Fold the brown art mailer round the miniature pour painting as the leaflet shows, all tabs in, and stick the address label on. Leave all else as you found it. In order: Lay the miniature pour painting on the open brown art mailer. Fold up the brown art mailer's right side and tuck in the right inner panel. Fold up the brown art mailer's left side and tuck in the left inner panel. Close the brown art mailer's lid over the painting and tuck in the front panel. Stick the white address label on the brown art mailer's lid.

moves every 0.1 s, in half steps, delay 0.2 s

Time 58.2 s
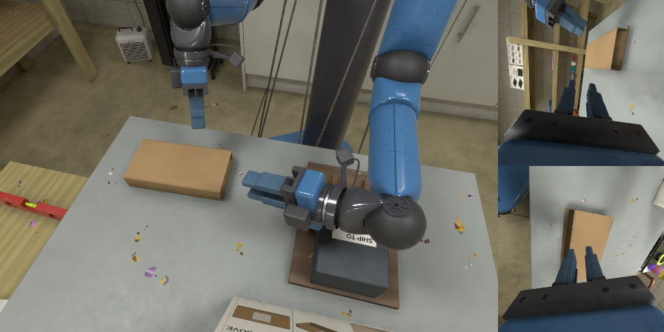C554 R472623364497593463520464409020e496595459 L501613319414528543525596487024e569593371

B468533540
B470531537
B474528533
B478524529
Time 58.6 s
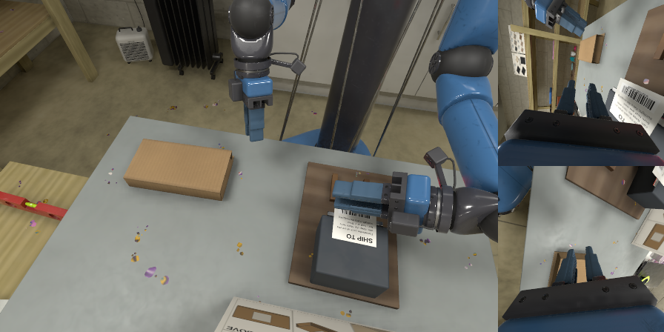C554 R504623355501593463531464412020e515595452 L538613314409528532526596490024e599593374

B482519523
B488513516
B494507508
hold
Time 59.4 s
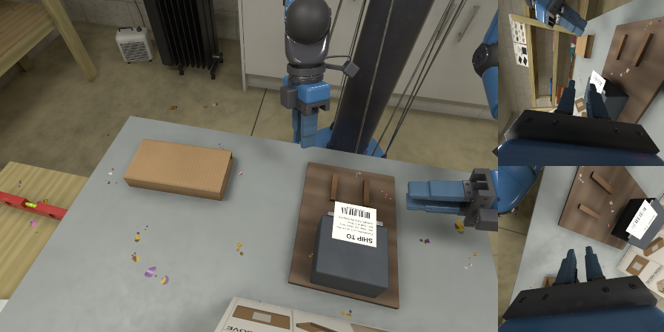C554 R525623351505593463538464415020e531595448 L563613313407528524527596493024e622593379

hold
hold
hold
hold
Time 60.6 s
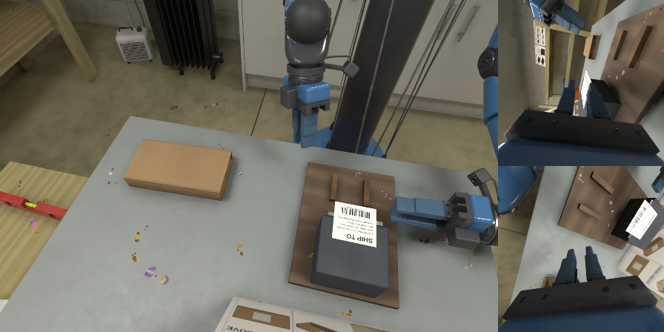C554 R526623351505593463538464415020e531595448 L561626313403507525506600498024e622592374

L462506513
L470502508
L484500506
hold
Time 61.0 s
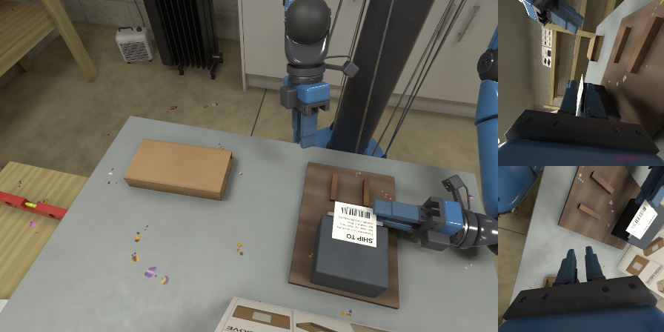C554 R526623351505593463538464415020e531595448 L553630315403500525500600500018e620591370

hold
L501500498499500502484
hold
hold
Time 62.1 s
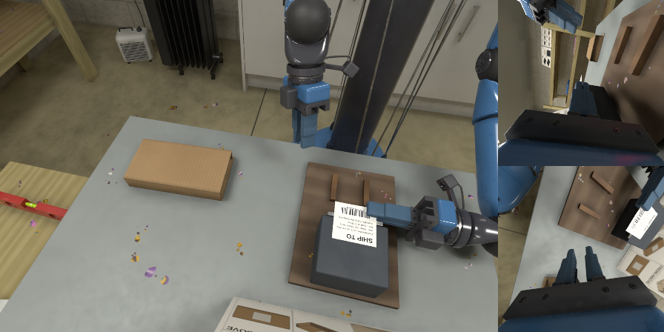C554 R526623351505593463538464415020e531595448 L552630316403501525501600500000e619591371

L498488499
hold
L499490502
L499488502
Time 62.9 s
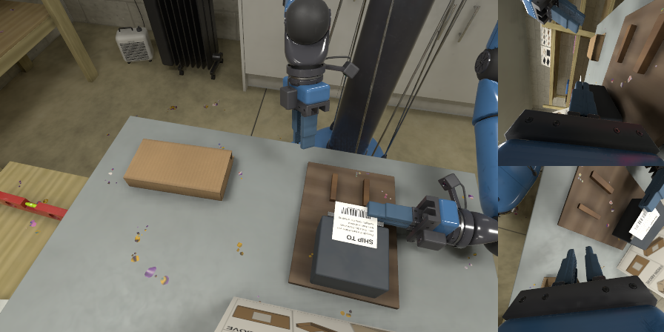C554 R526624351505593463538464415020e531595448 L552628315403501525501600500000e619592371

hold
hold
L503494507
L504500508
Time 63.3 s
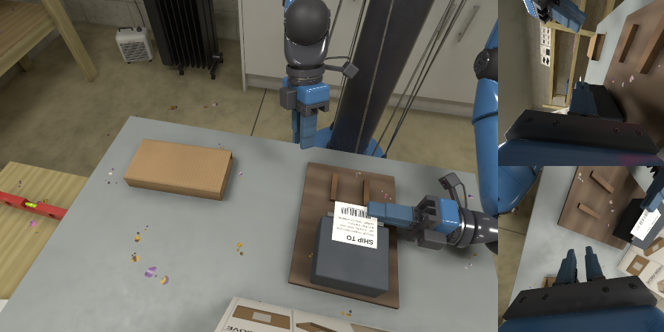C554 R525624351505593463538464415020e531595448 L551628315403502524502600500000e619592372

L503508502500500500500
L500512500502500497500
L498510499505500493500
L498504499506500492500
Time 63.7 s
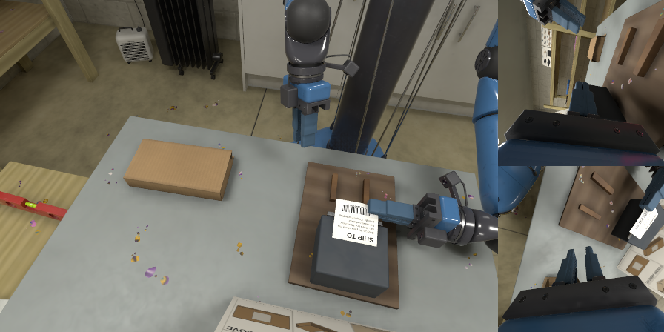C554 R526623352504593463538464415020e531595448 L552628316403501525501600500000e620592372

L499498502506500492500
L501496503507500490500
L501496503505500489500
L500494500503500492500
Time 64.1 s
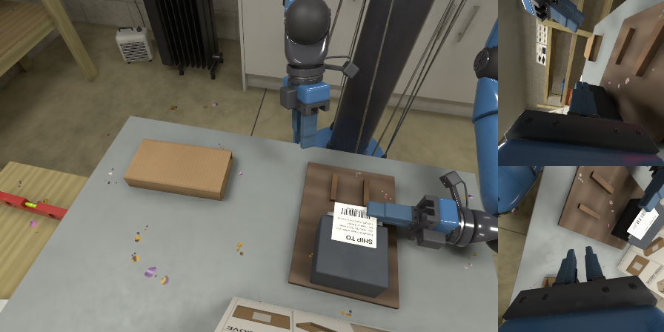C554 R526623351505593463538464415020e531595448 L552629316403506525507600504000e620592372

L498496499503500495500
L498496499503500495500
hold
hold
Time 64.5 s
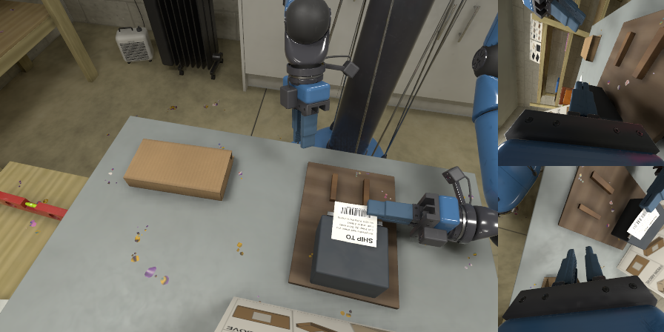C554 R526623351505593463538464415020e531595448 L551628316404511525513599507000e620592374

hold
hold
L501500498
L501498498
hold
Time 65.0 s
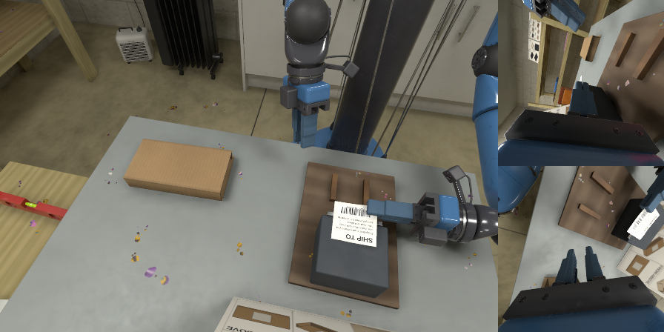C554 R526623351505593463538464415020e531595448 L551628316404512525514599507000e620592375

hold
hold
L500496500
L500492500
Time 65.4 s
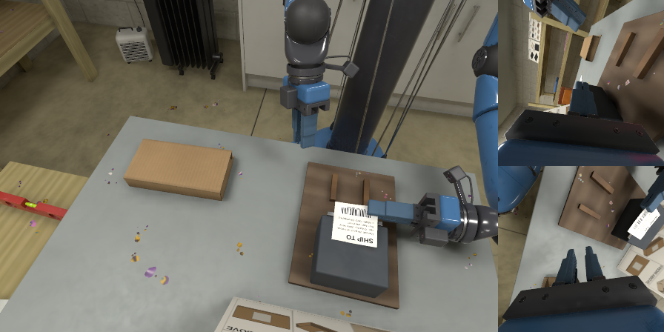C554 R526623351505593463538464415020e531595448 L552628315404512525514599507000e620592374

L500490500
L502490501
L502486501
L502484501
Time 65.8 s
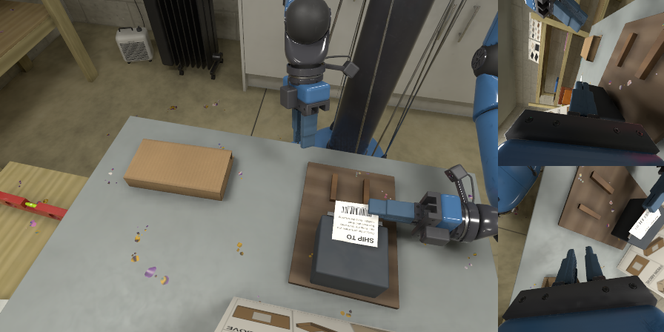C554 R526623351505593463538464415020e531595448 L552626315404512525514599507000e620593375

L500482500
L500480500
L499486502
hold
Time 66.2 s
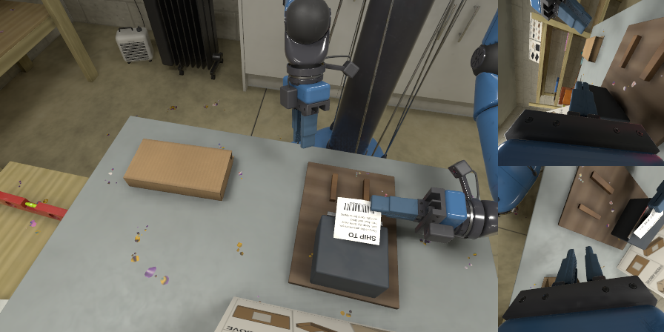C554 R526623351505593463538464415020e531595448 L552623315404512525514599507000e620593376

hold
hold
R490498500506506499500 L493480507498500496500
R474498502508514498500 L479460517496498492500
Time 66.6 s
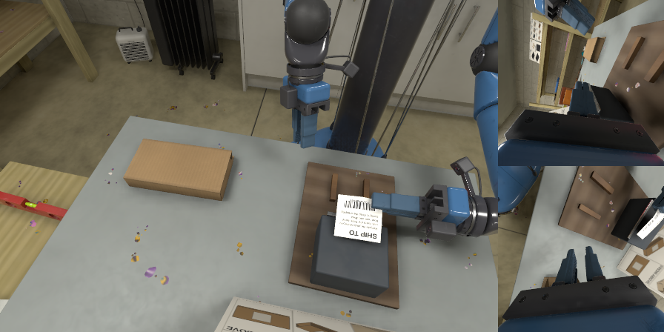C554 R526623351505593463538464415020e531595448 L552621316404512525514599507000e620593377

R443496502511518498500 L449462533493498488500
R414494502514520497500 L422472546495498487500
R399492499514520497500 L409482554495498487500
R397492498513518499500 L405492554493500488500
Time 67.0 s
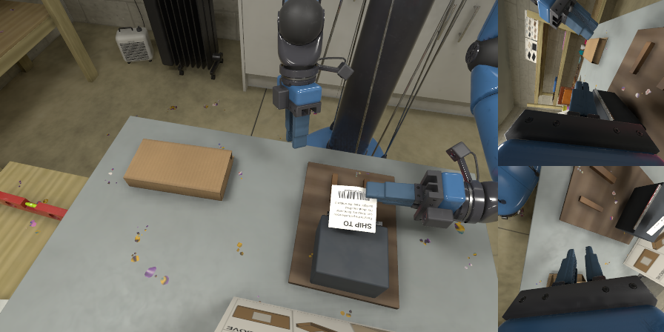C554 R519623352503595468531469410020e530595445 L546615319405518524519598505000e620594382

R397494498510516500500 L404500551494500491500
R400498497510514500500 L406504549496498492500
R400496497510514500500 L403508553496498492500
R399494499508512498500 L401508556496498492500
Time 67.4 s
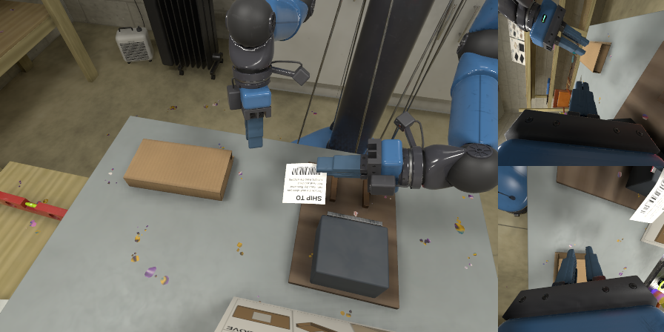C554 R497622351501597477517477404020e524593435 L525613331407527522528596500000e618595388

R401496500508512498500 L399508555496500492500
R404498502507512500500 L400508550496500492500
R408500503509514501500 L401514549496498492500
R413502503510514500500 L403520545495498489500
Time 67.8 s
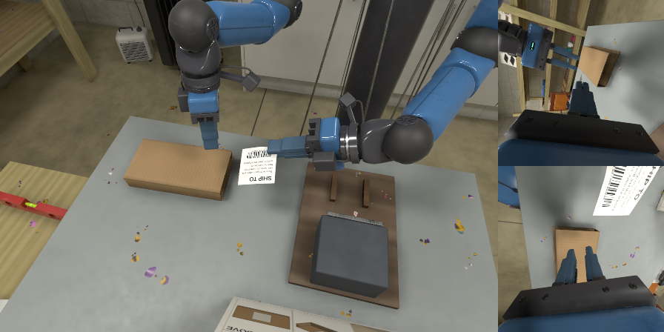C554 R475621351500599483507483402020e514589425 L504615342408534521534594498000e614594387

R416500503510514500500 L405524544495498489500
R420502503510514500500 L403528543494498491500
R427510503510516500500 L406534542495500489500
R437518503510516500500 L411538538495500489500
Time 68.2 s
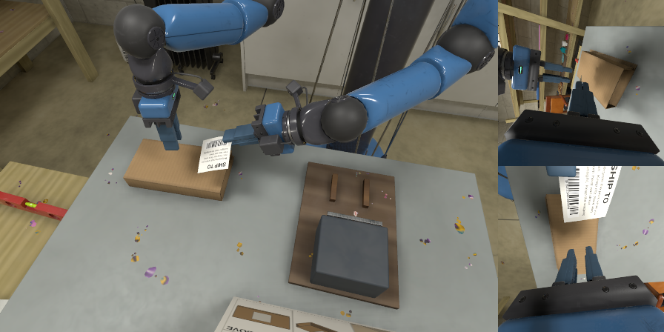C554 R455621351500600491497491400020e503583418 L482619352411541518541591495000e603592384

R459520503508514498500 L427538525495498489500
R479516502507512500500 L445532513494498491500
R492508502504508501500 L472518505
L493506503499500497500
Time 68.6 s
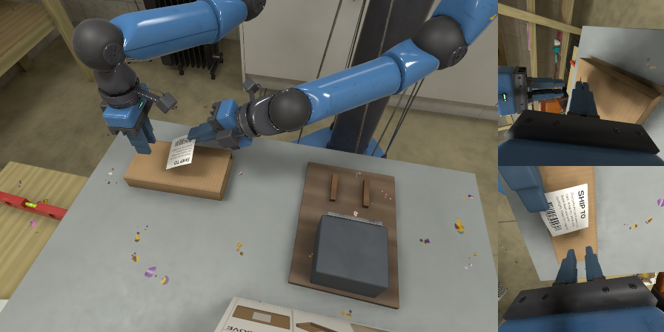C554 R442625352501600498486498401020e495576412 L463626360414548516547588492000e587586381

R502498501
hold
hold
hold
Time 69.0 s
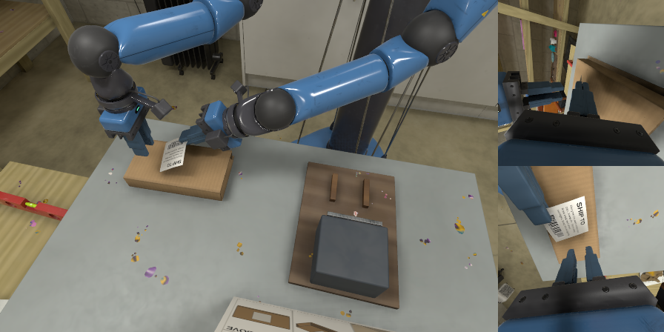C554 R441626352501600500482500402020e494575411 L460629361415550515549586491000e583584381

L498500499
hold
hold
hold
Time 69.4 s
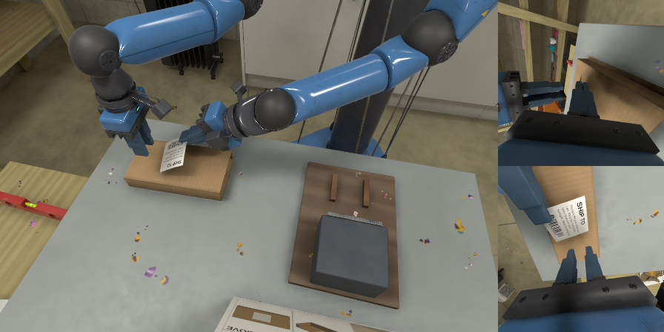C554 R441626352501600500482500402020e494575411 L459629361415550515550586491000e583584381

R507508500 L501504498
R514516500 L502510497500502500500
R519522501499502502500 L502512497499504502500
R521524502 L503514499499504502500
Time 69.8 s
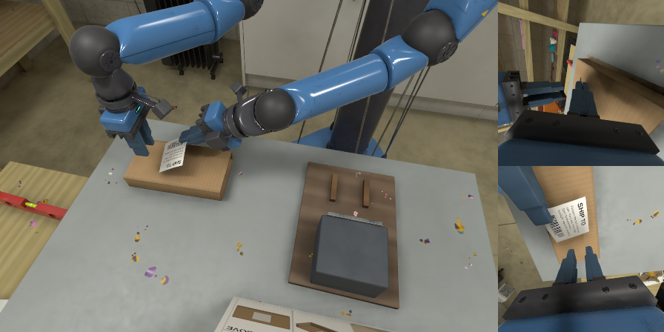C554 R441627352501600500482500402020e494575412 L459629361415550515549586491000e582584381

R518522502 L502514501
R514518500 L502510501
R512518501 L504512501
R510518500 L508514498
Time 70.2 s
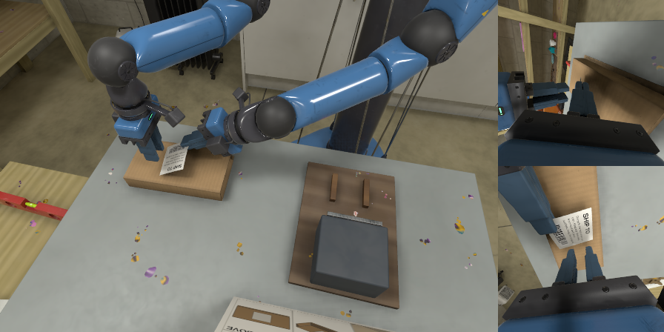C554 R445632352500600500481500402020e497578413 L460632360415550517549587489000e582583380

R510516500 L509516497
R509516497 L509518497
R507518497 L508518498
R504518498 L506516499
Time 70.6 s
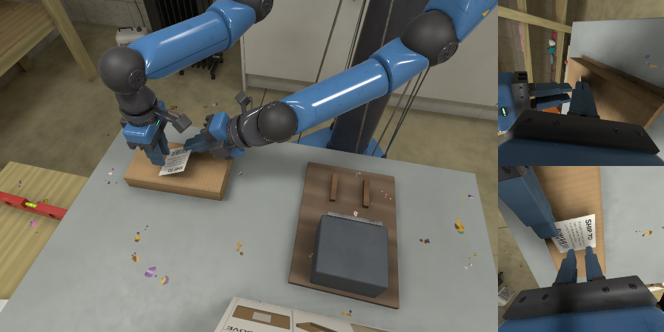C554 R448636352500600500481500402020e499579414 L461635360415550517549587489000e582584379

R504518501 L501510498
R504516501
R502516501 L500498500
R500516500 L502498501
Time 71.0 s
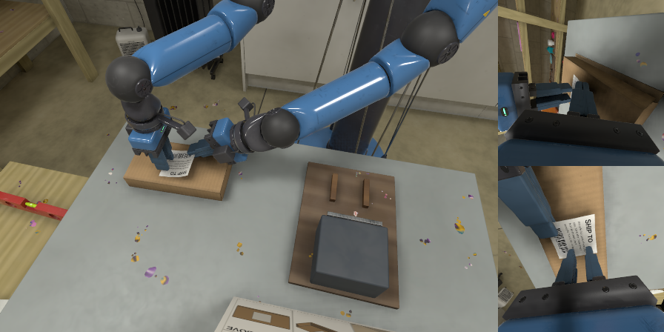C554 R449640352500600500481500402020e499579414 L462639360415550517549587489000e582583379

R499520502 L502498501
R499524502 L503498499501502498514
L503500499501502498510
hold
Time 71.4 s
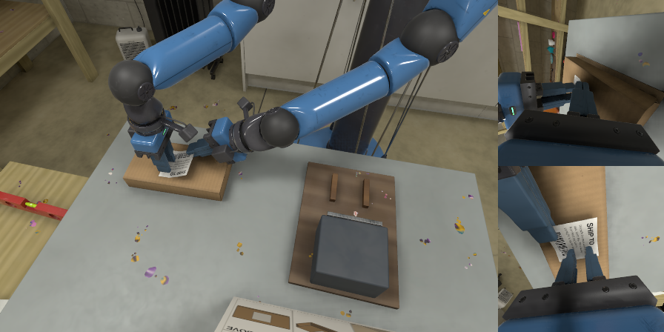C554 R449642352500600499481499402020e499579414 L462638360415550517548587489000e581583379

hold
L504500501
L508496498
L511496495
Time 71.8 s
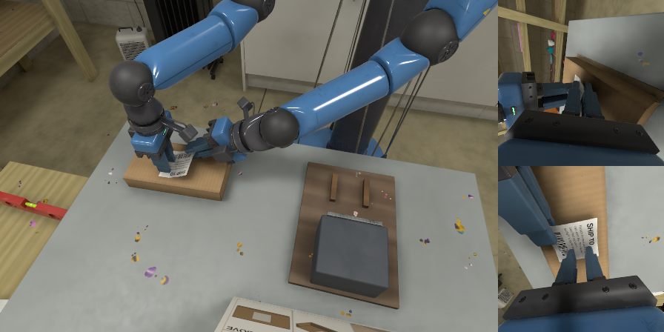C554 R449642352500600499481500402020e499579414 L462638360415550517549587489010e581583379

L515494493
L517490492
L525488493
L529482493
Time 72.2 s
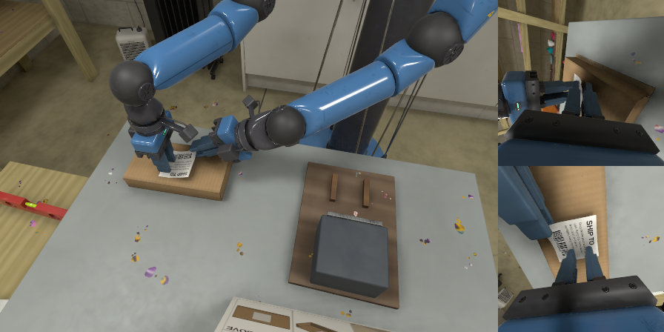C554 R449642352500600499481499402020e499579414 L465636359415550518549587489010e585585380

R499510502 L536478490
R501500506 L541472489
R502494521 L541468489
R506490538 L542468492
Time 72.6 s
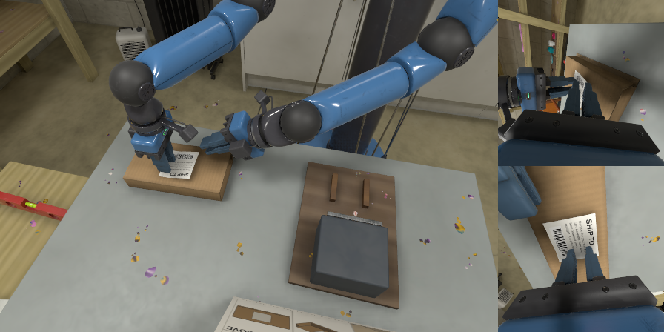C554 R449642352500600499481499402020e499579414 L473632358415550518549587489010e593589382

R507494532 L537470496
R506504519 L528474498
R503512507 L515484496
R497516501 L505492496
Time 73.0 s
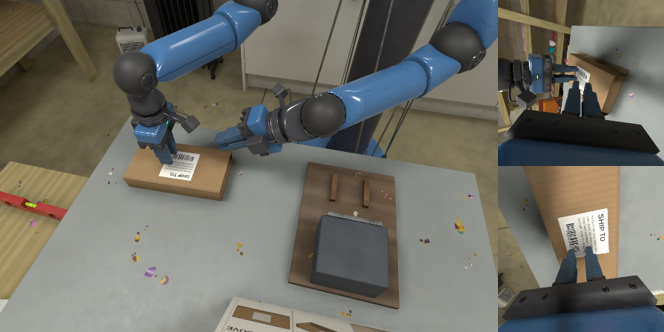C554 R450641357500600499481499402020e502583419 L481626356415550518549587489010e601592384

R497516498 L501498498
R497520501
R496508499
R498494499
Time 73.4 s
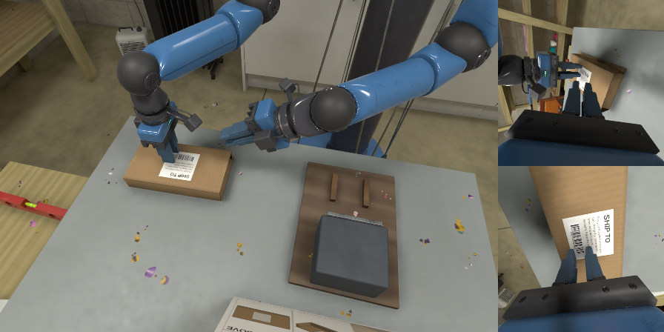C554 R450642358500600499481499402020e502583419 L484623356415550518549587489010e603592385

R512482496
R529476493
R542486492
R544498492
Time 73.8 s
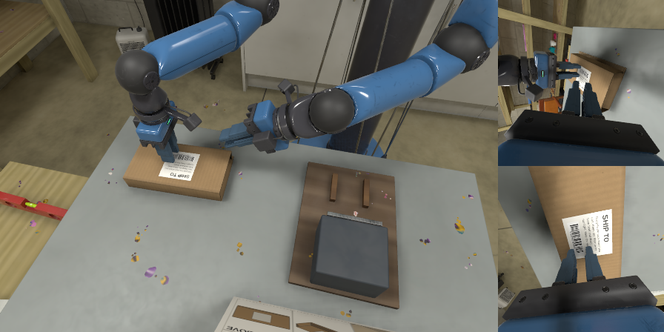C554 R451640358500600500481500402020e503584420 L483624355415550518549586489010e603592385

R527510492
R509520497
R500522500
R500516500
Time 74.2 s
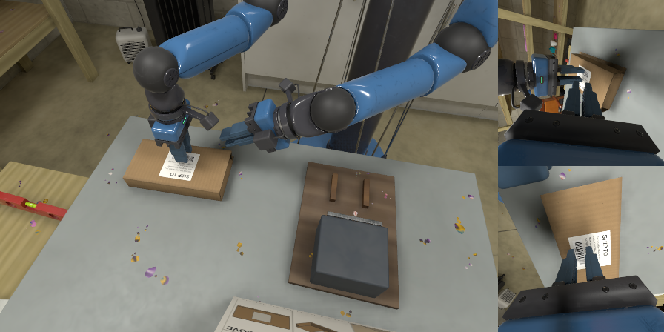C554 R459639356499600499481499402020e507585421 L484623356415550518549587489010e603592385

R500514500
R500518500
R500508500
R499496497 L498502496
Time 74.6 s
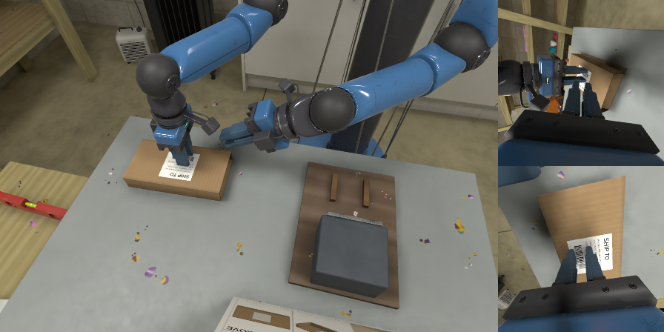C554 R459642356500600499481499402020e507585420 L484623356415550518549587489010e603592385

R496488481
R494486467
R496494473
R499504484
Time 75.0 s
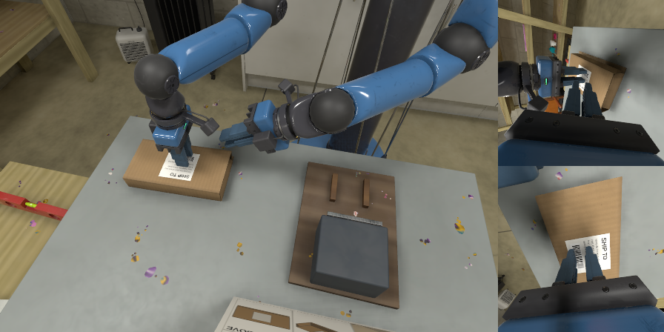C554 R459641354500600500481500402020e506584419 L483623355415550518549587489010e603592385

R500512493500500500500
R502516497
R501516498
R501518498
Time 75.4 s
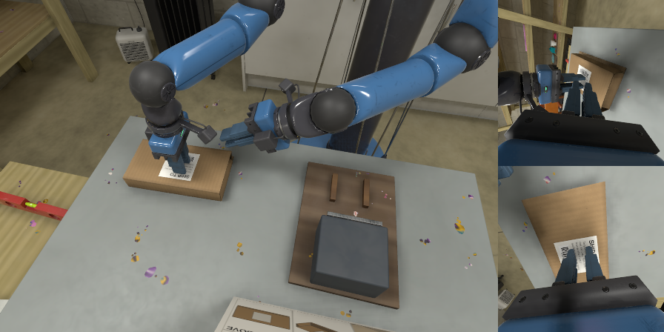C554 R458641350500600500481500402020e504582415 L484623355415550518549587489010e603592385

R500520500
hold
hold
hold
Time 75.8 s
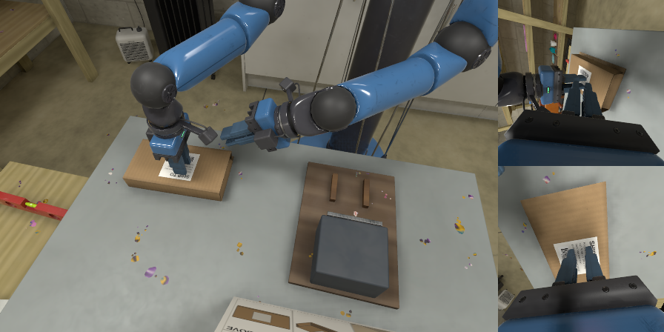C554 R458642350500600500481500402020e504582415 L484623356415550518549587489010e603592385

L497502498
L495504497
hold
L496502495
hold
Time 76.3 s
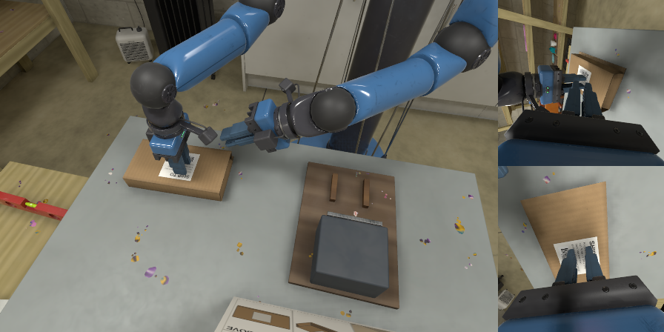C554 R458642350500600500481500402020e504582415 L484623356415550518549587489010e603592385

hold
R500496500 L497498498
R500472500499500502540 L497492498500500500540
R497440493490500508500 L497484501500500500540
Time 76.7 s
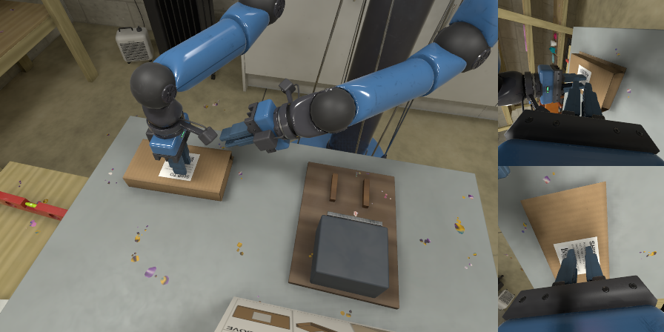C554 R458642350500600500481500402020e504582415 L484623355415550518549587489010e603592385

R499424494479500512500 L501480503500500500540
R501422496474500516500 L502478504500500500540
R498428496471500517500 L502480501500500500527
R493436495471500517500 L500484500
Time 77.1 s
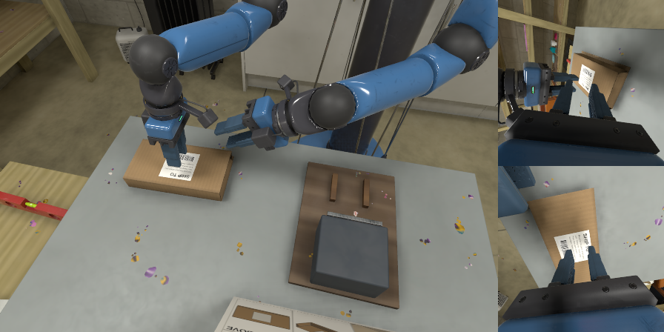C554 R458629349493599490482489402035e507584418 L483620355415550518549587489039e602592385

R492446497477502516500 L498488499
R495468497487500508500
R498488499
R500498500
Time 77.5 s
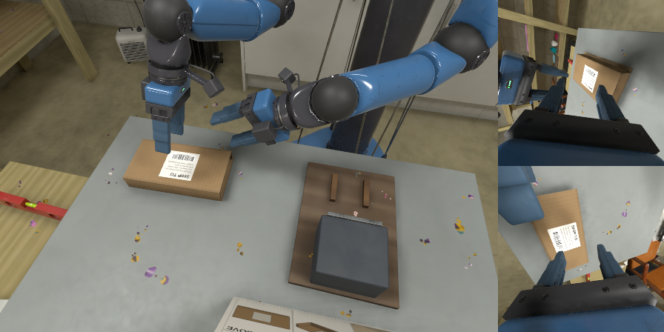C554 R457616348482594472484469406060e511588425 L483617355415550518549587489059e602592385

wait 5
L503498502
hold
hold
hold
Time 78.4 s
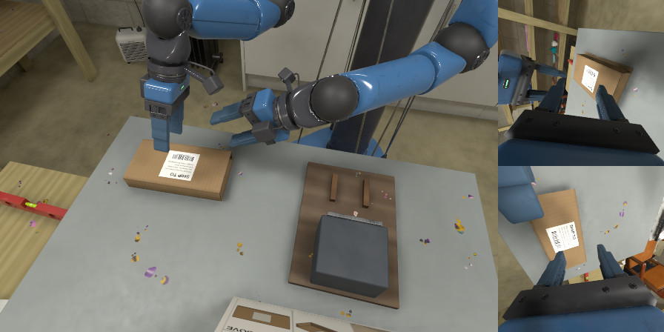C554 R457615348482594471484468407060e511588426 L483616355415550518549587489059e603592385

hold
hold
hold
hold
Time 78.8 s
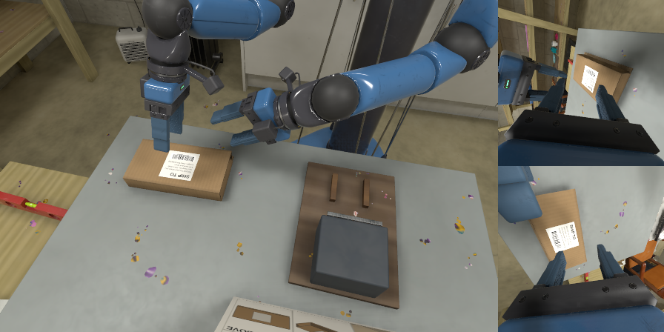C554 R457615348482594471484468407060e511588426 L484616355415550518549587489059e603592385

hold
hold
hold
hold
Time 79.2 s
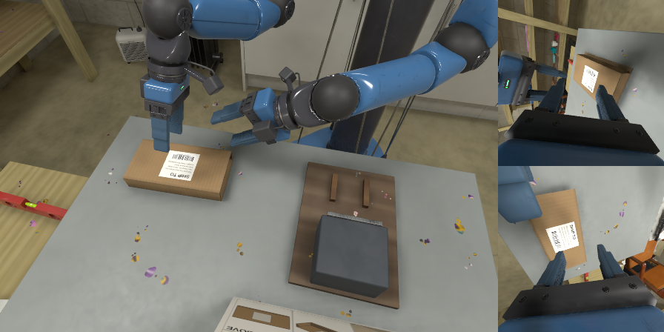C554 R457615348482594471484468407060e511588426 L484616355415550518549587489059e603592385

done
